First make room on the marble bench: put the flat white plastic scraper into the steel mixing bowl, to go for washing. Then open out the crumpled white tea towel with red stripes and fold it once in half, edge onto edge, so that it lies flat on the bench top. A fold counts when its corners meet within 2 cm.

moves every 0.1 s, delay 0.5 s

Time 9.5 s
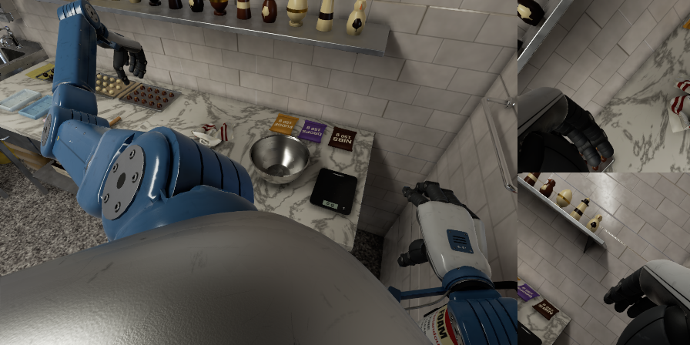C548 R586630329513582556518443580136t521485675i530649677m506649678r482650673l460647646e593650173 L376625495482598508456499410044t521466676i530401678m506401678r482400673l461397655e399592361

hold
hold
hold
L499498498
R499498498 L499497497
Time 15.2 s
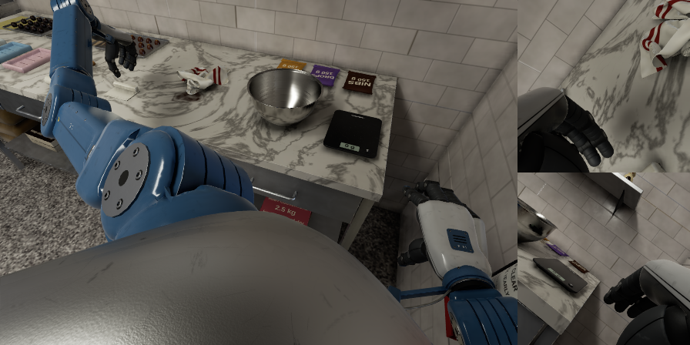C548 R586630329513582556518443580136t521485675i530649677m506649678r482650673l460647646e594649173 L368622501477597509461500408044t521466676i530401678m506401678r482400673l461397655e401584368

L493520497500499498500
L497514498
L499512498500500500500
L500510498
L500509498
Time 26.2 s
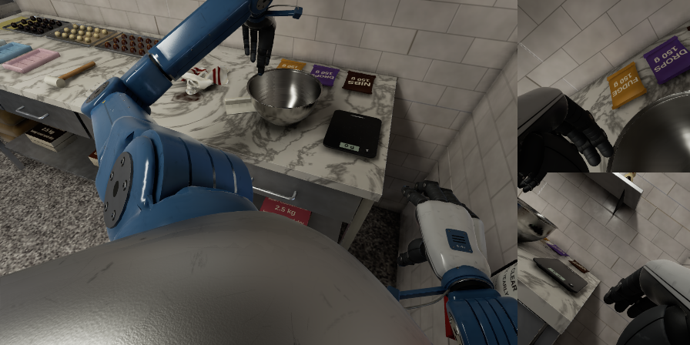C548 R585630329513582556518443580136t521485675i530649677m506649678r482650673l460647646e593649174 L502601469496600502488501401046t521467677i530400678m506400678r482399673l461396655e417588379

L492535501501495499500e495513488
L498538500e496511489
L502537499e498511491
L502528499e499509493
L501518499e500506496
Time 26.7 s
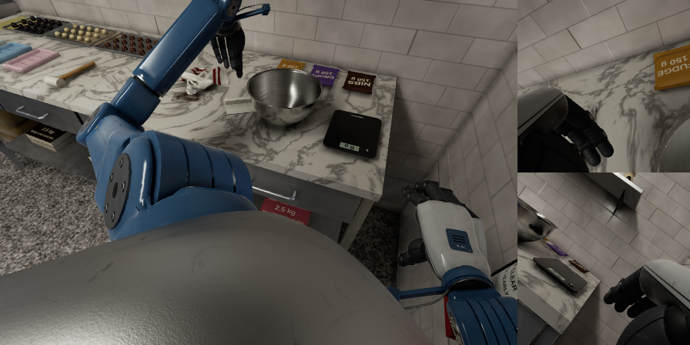C548 R585630329513582556518443580136t521485675i530649677m506649678r482650673l460647646e593649174 L482608475509600501517500401046t521467677i530400678m506400678r482399673l461396655e413599371

L500507498
hold
hold
hold
L501510500
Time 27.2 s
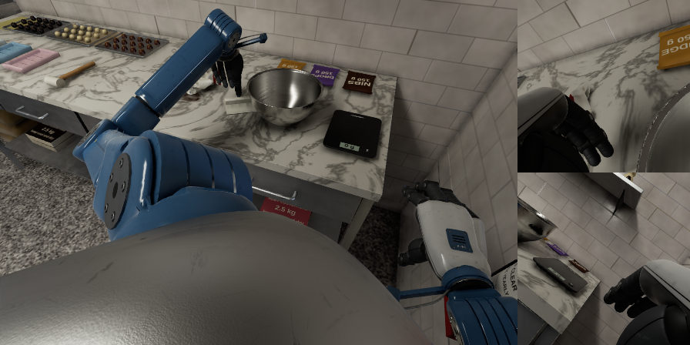C548 R586630329513582556518443580136t521485675i530649677m506649678r482650673l460647646e593649174 L481627476510600502521500402046t521467677i530400678m506400678r482399673l461396655e410606365

L502521501
L501523501
L501517500
L500510498e500501499
L499505498
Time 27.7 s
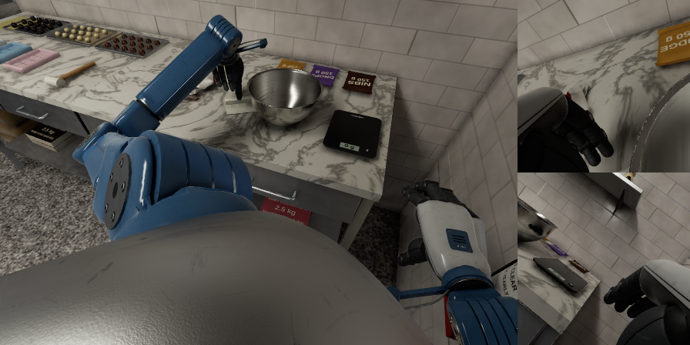C548 R585630329513582556518443580136t521485675i530649677m506649678r482650673l460647646e593649174 L481630476510599503521500402046t521467677i530400678m506400678r482399673l461396655e410607364

Lt501500500
L499504499
Lt501501500
hold
Lt501499500i500502500m500502500r500502500l500502500
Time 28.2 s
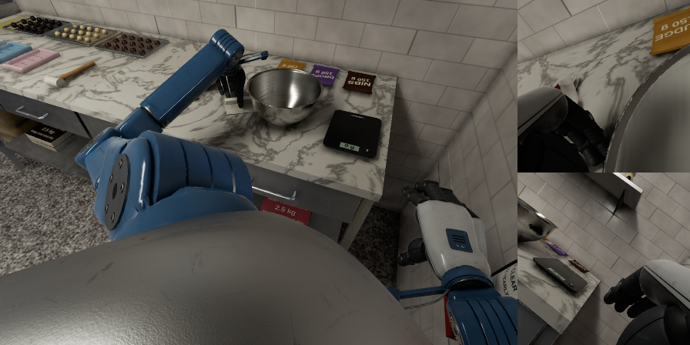C548 R585630329513582556518443580136t521485675i530649677m506649678r482650673l460647646e593649174 L482639477510599502521500402046t521467677i530400678m506400678r482399673l461396655e411609363

L499502499t501496500i500506500m500505500r500505500l500505500
L499500499m500505500r500505500l500505500
Li500506500m500505500r500505500l500505500
Lt500496500i500506500m500505500r500505500l500505500
Lt500495500i500506500m500505500r500505500l500505500
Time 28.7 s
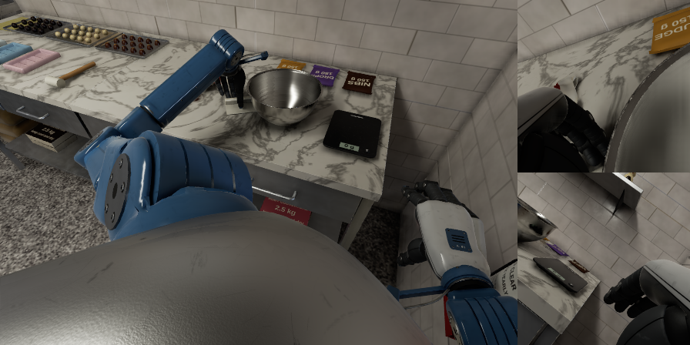C548 R585630330513582556518443580136t521485675i530649677m506649678r482650673l460647646e593649174 L482639477510599502521500402045t521467676i530400678m506400678r482399673l461396655e411609363

Li500506500m500505500r500505500l500505500
Lt500494500i500506500m500505500r500505500l500505500
Lt500494500i500501500m500505500r500505500l500505500
Lt500494500m500500499r500506500l500505500
Lt500493499i500500499m500499499r500500499l500505500
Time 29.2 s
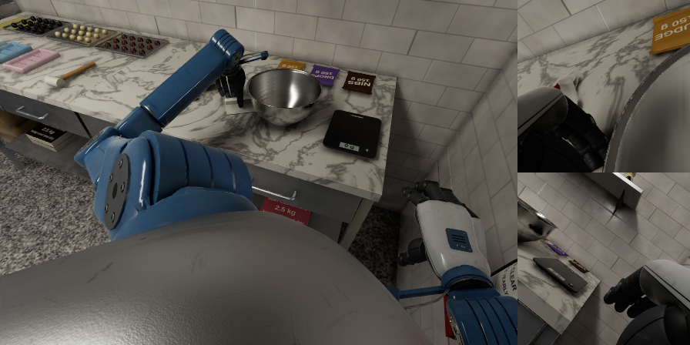C548 R585630329513582556518443580136t521485675i530649677m506649678r482650673l460647646e593649174 L482639477510599502521500402034t521464677i530410678m506408678r482407673l461405655e411609363

Lt500493500l500505500
Lt500494500l500505500
Lt501494500l500505500
Lt500492499l500505500
Lt500493499l501504500
